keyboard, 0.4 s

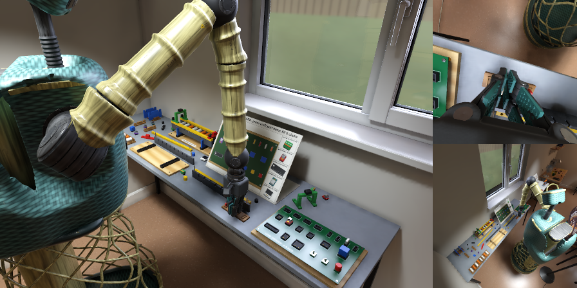R 65 744 870, 0 100 0, -69 0 72, 5. Base. Camera 1515, 0 47 88, 100 1 0

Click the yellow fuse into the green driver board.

> d18 r70 s11 x5
